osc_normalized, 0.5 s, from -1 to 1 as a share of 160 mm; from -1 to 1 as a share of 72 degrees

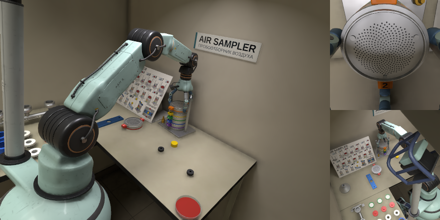R 607 -16 146, 0 0 -100, 72 69 0, 111, tips 0 -64 147, 56 31 147, -54 31 147. Base. Camera -297 -462 586, 77 47 -43, 56 -82 10

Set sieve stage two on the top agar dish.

[0.002, 0.001, -0.049, 0.000, 0.000, 0.000, -0.69, 0.000, -0.130, 0.000, 0.159, 0.106, 0.001, -0.151, 0.080, 0.001, 0.000, 0.000, 0.000]
